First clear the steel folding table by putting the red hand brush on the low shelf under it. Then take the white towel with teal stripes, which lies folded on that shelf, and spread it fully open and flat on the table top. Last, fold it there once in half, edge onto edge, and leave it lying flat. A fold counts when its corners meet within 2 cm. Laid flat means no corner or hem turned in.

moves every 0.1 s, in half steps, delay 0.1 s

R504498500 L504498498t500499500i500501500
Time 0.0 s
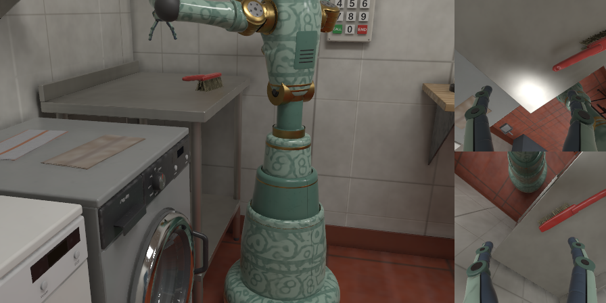C518 R513518720500600500415500447083t500451596i500549597e574486734 L446531663500600500585500553083t500550596i500451597e461504603

R525512510 L515506512500508500500t500490500i500512500
R558532524 L534516536500524500500t500488500
R582546537 L547524552500532500500t500489500i500511500e490476537
R590548539 L549526556500534500500t500495501i500503501e488482542
R588550536 L548526554500536500500t500488501i500520500
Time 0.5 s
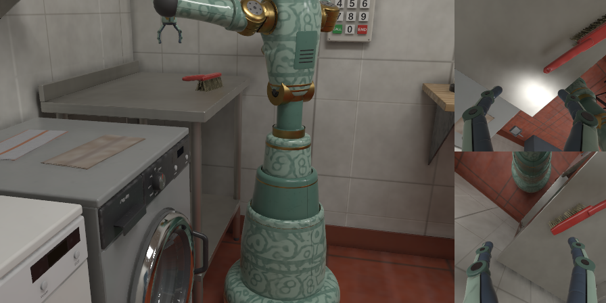C518 R528527727500600500415500447083t500450596i500549597e589492740 L454536672500600499594500535063t500537597i500463597e459501610

R584550536 L547526552500536500500t500501499i500502499
R585548537 L547526552503534501500t500502499
R587548538e588532493 L548526554503534501500t500503499i500499499
R587550538e587528485 L548526554500536500500i500496500
R586550536t500501500i500499500 L548528554500536500500i500498500
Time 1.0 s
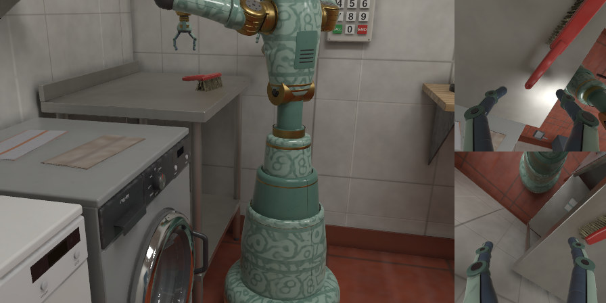C518 R550541737500600500415500447083t500450596i500549597e613501739 L466543687500600500600500502055t500535597i500469597e457495625

R584552533t500509500i500488500 L548528554500534500500
R581554526t500512500 L547526552500534500500
R578560516t500511500i500489500 L545526553502534499500
R576566508t500508499i500490499 L545526553502534499500e513496574
R572572501t500506500i500490500 L545526553500536500500e518496574
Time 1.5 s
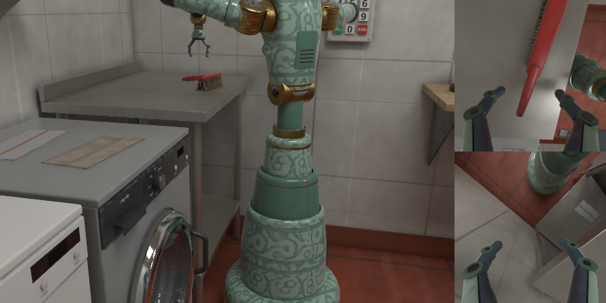C518 R572557744500600500415500447060t500464597i500535597e633510730 L478551702500600500595500470057t500534597i500466597e459493644

R571574495t500505500i500496500 L545526553500536500500
R571576493t500506500i500496500 L534520539502526499500
R571576493t500499500i500492499 L516508514
R570576491t500510499i500476494
R568576492t500502500i500501500
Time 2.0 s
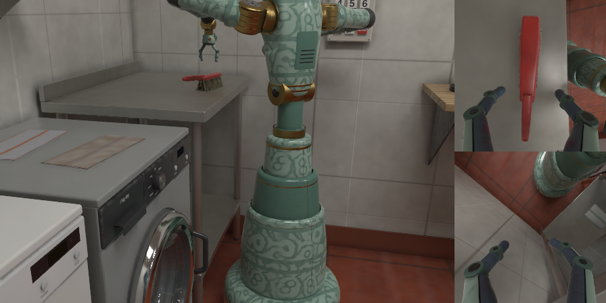C518 R591578743500600500415500447041t500470597i500521596e646515718 L485555710500600500588500453057t500534597i500466597e462494654

R568576492t500504499i500499500
R569576494t500498500i500512502 L499500498
R571576493
R570576491
R551554494
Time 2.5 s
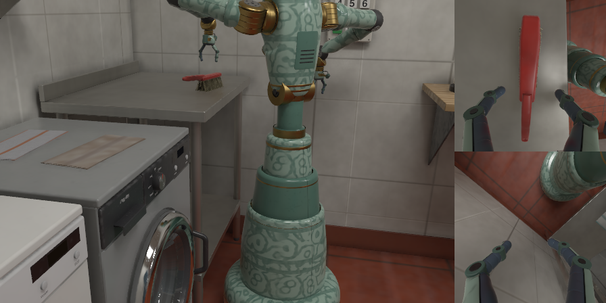C518 R609599741500600500415500447044t500472596i500527597e650516713 L485555710500600500588500453057t500534597i500466597e462494654

R523522497
R505504497
hold
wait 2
R498496496
R495496496 L497496495
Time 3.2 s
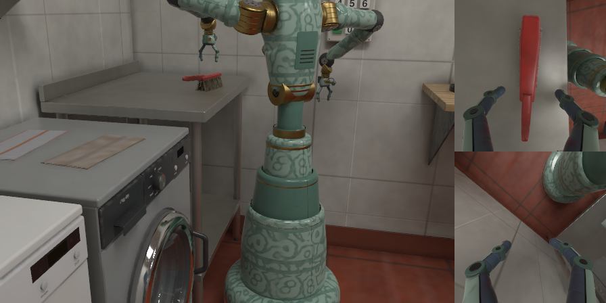C518 R612602741500600500415500447044t500472596i500528597e650516713 L485555710500600500589500453057t500534597i500466597e462494654

hold
hold
hold
L499522498
R501498497 L499544498
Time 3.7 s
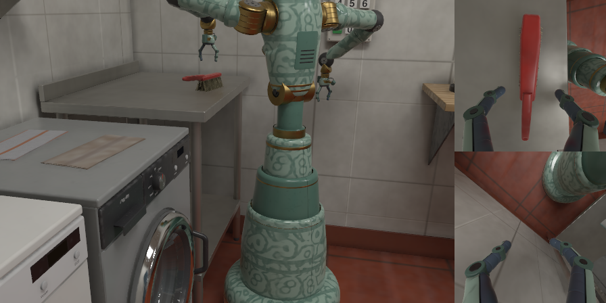C518 R612602741500600500415500447044t500472596i500528597e650516713 L485555710500600500588500453057t500534597i500466597e461495654

L499552498500498500500
L499550498
L498546496
L498540496
L499534498e505510513
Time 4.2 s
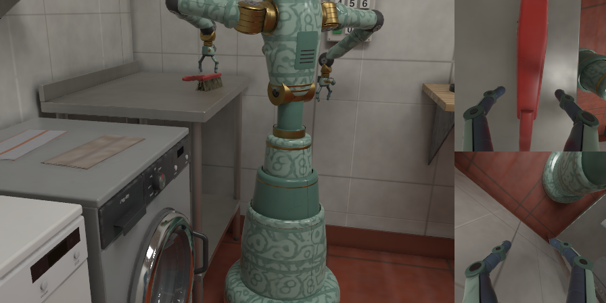C518 R612602741500600500415500447044t500472596i500528597e650516713 L485569710500600500589500454057t500534597i500466597e461502657

L499528498e505508513
L499516498e502510508
hold
hold
Lt500495500i500505500
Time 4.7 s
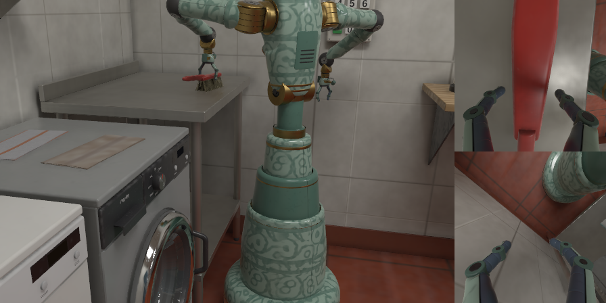C518 R612602741500600500415500447044t500472596i500528597e650516713 L485574710500600500589500454057t500534597i500466597e461503658

hold
Li500505500
Li500505500
Lt500499500i500505500
Lt500499500i500505500
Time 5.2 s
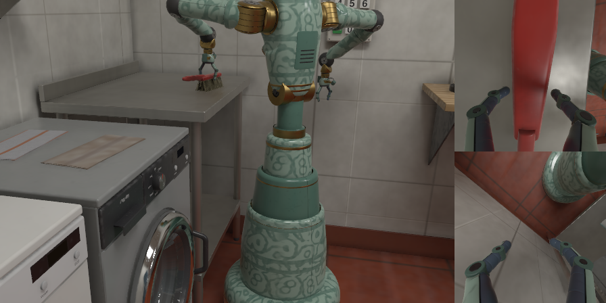C518 R612602741500600500415500447044t500472596i500528597e650516713 L485574711500600500589500454046t500530597i500473597e461503658

Lt500503500i500505500
Li500505500
Li500505500
Li500505500
Li500505500
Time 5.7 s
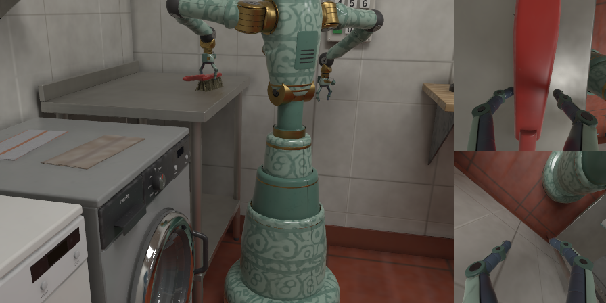C518 R612602741500600500415500447044t500472596i500528597e650516713 L485574711500600500589500454042t500532597i500479597e461503658

Li500505500
Li500506500
Li500505500
Li500505500
Li500506500
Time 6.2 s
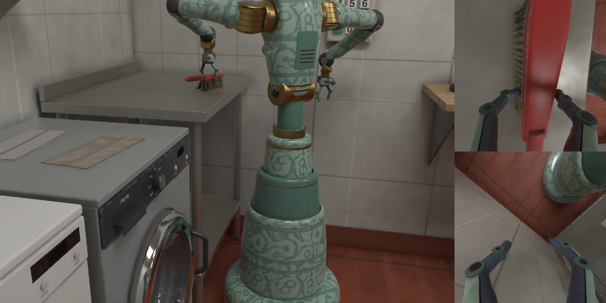C518 R612602741500600500415500447044t500472596i500528597e650516713 L485574710500600500589500454036t500533597i500486597e461503658

Li500506500
Li500506500
Lt500487499i500514494
Lt500475495i500526483
Lt500467490i500533472
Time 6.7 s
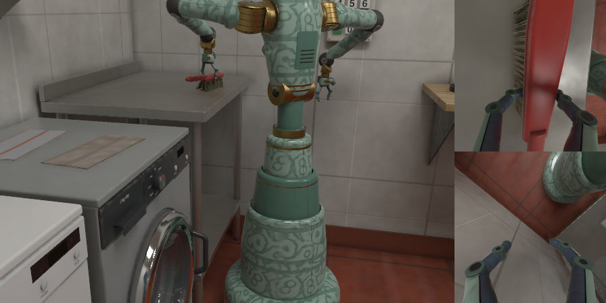C518 R612602741500600500415500447044t500472596i500528597e650516713 L485574710500600500589500454026t500528596i500492597e461503658

Lt500473491
Lt500472490i500534472
Lt500474491
hold
Li500532474
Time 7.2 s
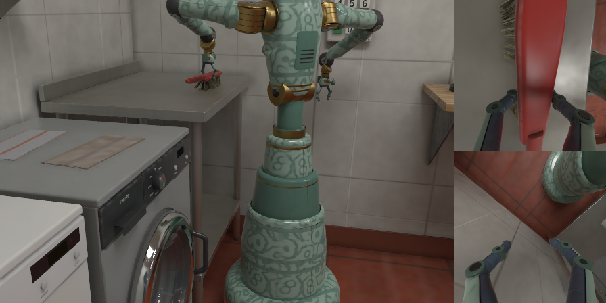C518 R612602741500600500415500447044t500472596i500528597e650516713 L485574710500600500589500454020t500524595i500494595e461503658

hold
L500492496
L500472496
L501452497
L499440498
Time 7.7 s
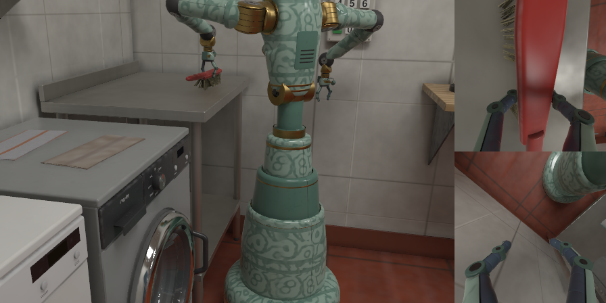C518 R612602741500600500415500447044t500472596i500528597e650516713 L485569710500600500589500454020t500524595i500493595e461501657

L499442498
L501462497
hold
hold
hold
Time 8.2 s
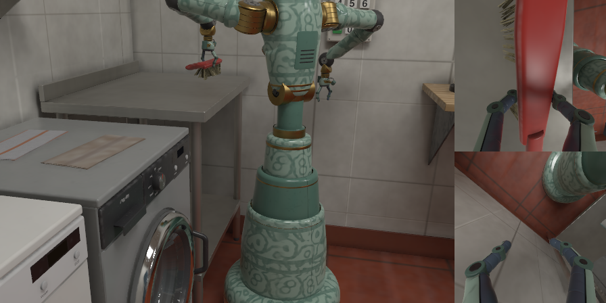C518 R612602741500600500415500447044t500472596i500528597e650516713 L485561710500600500589500454020t500524595i500494595e461497655

hold
R499496498 L499496498
R499486498e497488504 L501486497e494520497
R499472498e497472504 L501470497e486538491
R501460497e497460504 L498460496e490538489
R501458497e497458504 L498458496501498502500e496532493
R499466498e497466504 L500466496e500536496
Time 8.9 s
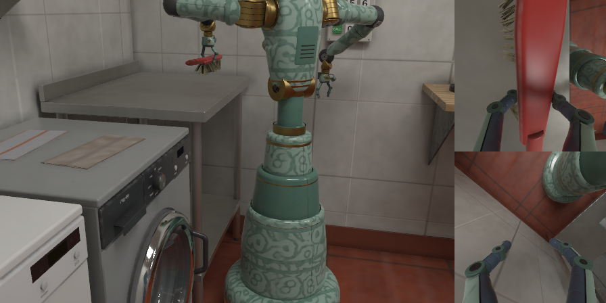C518 R612595741500600500415500447044t500472596i500528597e650509713 L485555711500600500589500454020t500524595i500493595e459504653

R499482498e498482505 L498482496e502546499
Re497496504 Le504536503
hold
hold
hold
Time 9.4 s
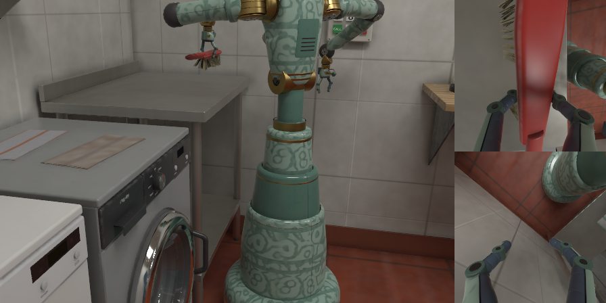C518 R612592741500600500415500447044t500472596i500528597e650506713 L484552710500600500589500455020t500524595i500494595e460511652

L503496496500502500500
L507498501498510501500
L518504504496526505500
L536510508494546510500
L555516515493570517500e528518553
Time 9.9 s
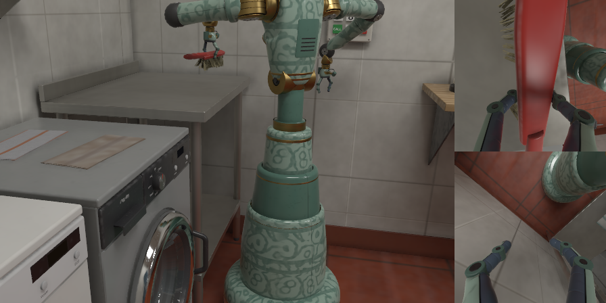C518 R612592741500600500415500447044t500472596i500528597e650506713 L488553712496600498579502439020t500524595i500494595e461511656

L574520518494594523500e537522564
L593520519499614528500e547524570
L610514517506630533500e553526567
L623508511516642535500e554532557
L628500504525644532500e549534542
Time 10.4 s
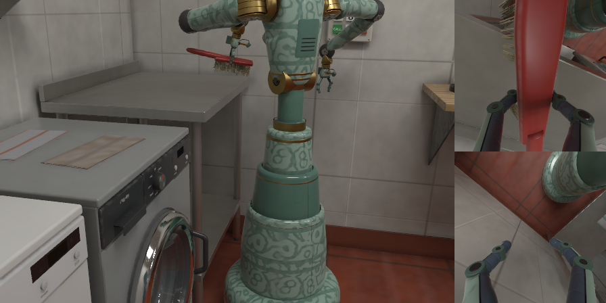C518 R612592741500600500415500447044t500472596i500528597e650506713 L514558717474595519481514403019t500524595i500494595e473519673

L629490497531638525500t500475490i500531475e541540526
L621480490532626515500e532544510
L611472483532612506500e521544498
L598468481529598499500e517542494
L586466478525582496500e516538492
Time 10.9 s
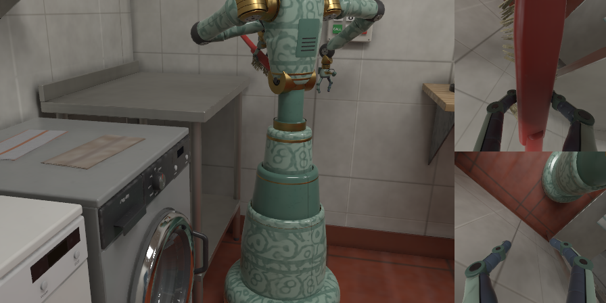C518 R612592741500600500415500447044t500472596i500528597e650506713 L546553716510580558405526481019t500523595i500493595e482530675

L574464478521568493500e514534493
L561466478516554492500e515526494
L542474481512538494500e512518496
L525482487507524496500e506510499
L510490493504510498500
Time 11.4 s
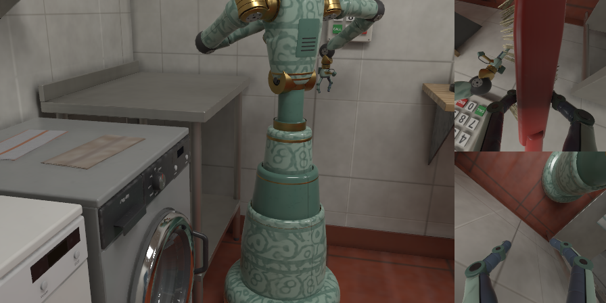C518 R612592741500600500415500447044t500472596i500528597e650506713 L561546712541571557409530528019t500523595i500493595e485536674

hold
hold
L498498496500500500500
L500500500
L498500510500498504500e509506504
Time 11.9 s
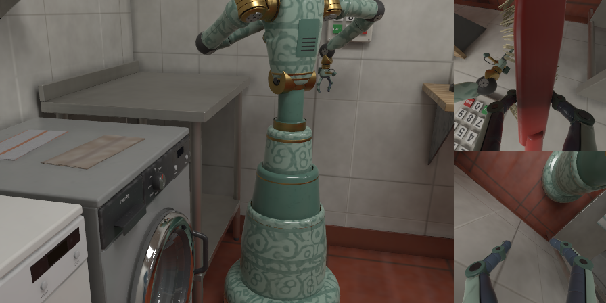C518 R612592741500600500415500447044t500472596i500528597e650506713 L561546712542570557409531529019t500523595i500493595e485536674

L496504527500496509500e521514505
L492512545498496514500e530524505
L482524561498492519500e540536499
L464546570497488524500e547550487
L447574568495486530500e551564469
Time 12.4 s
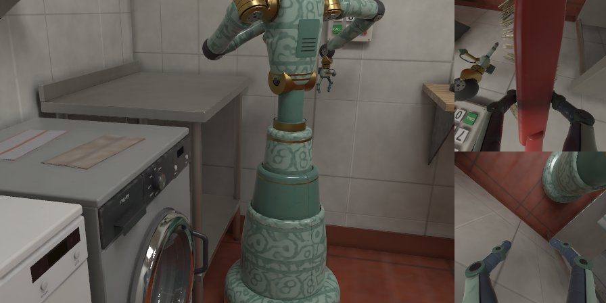C518 R612592741500600500415500447044t500472596i500528597e650506713 L557552726527577558404517522019t500523595i500493595e494544674

L434600552494486532500e551572451
L426620527494490532500e548574432
L426634500493494530500e547570417
L431642475494498528500e546562406
L439644452496502527500e543552401
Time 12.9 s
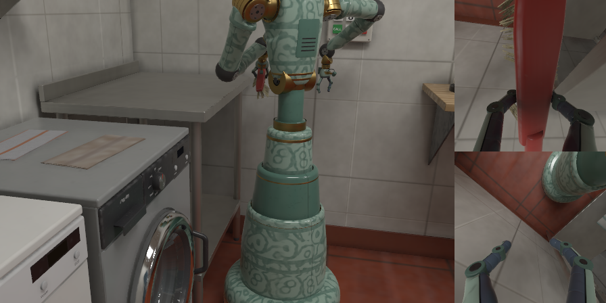C518 R612592741500600500415500447044t500472596i500528597e650506713 L538585732501584554401492515019t500523595i500493595e507563655

L448640434496506527500e542540398
L457630421496510522500e539528401
L467616414497512520500e535518406
L477600413498514517500e531510416
L485580418498514514500e525502431
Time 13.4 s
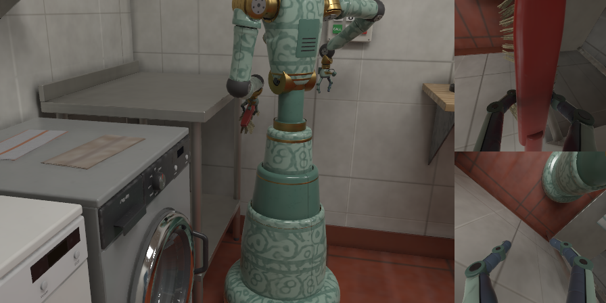C518 R612592741500600500415500447044t500472596i500528597e650506713 L528618712489585551407473525019t500523595i500493595e516570630

L491560430501510511500e519498445
L495540451502508508500e515498463
L497520472500504504500
L498506488
hold
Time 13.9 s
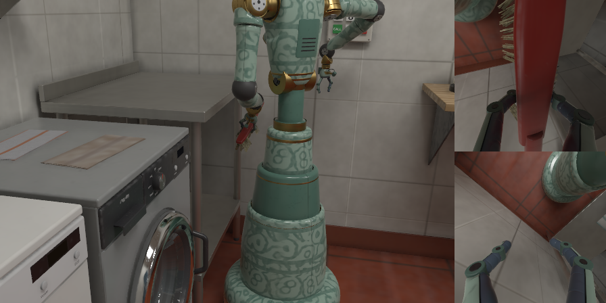C518 R612592741500600500415500447044t500472596i500528597e650506713 L527628701487585552410468530019t500523595i500493595e519569621

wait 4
L500496500
hold
hold
L501498497
R498502496 L501502497t500476491i500531476
R498510496e498512501 L501510497e490512503
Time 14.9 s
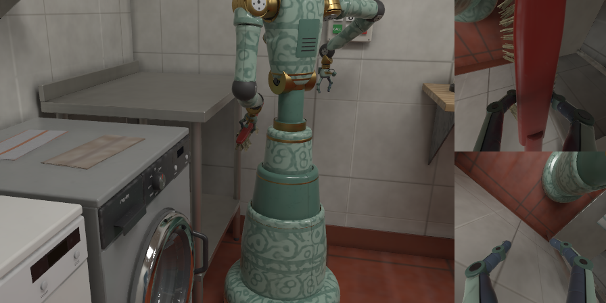C518 R612592741500600500415500447044t500472596i500528597e649507713 L527628701487585552410468530019t500523595i500493595e520569621

R501520497e500522500 L499520498e484524504
R501530497e500532500 L499530498e486534503
R499538498e499538503 L501538497e488538504
R499548498e497544506 L500548496e489542506
R499550498e497546506 L499550498e490542507
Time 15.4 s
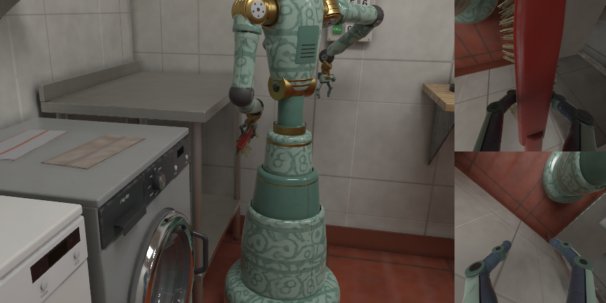C518 R612600741500600500415500447044t500472596i500528597e649515714 L527637701487585552410468530019t500523595i500493595e516578622

R500546496e496544505 L499546498e492542506
R499538498e499540503 L501538497e494540501
R499538498e499538503 L501536497e494540501
R501540497e497540504 L499538498e495540503
R501538497e499538503 L499538498e495540503
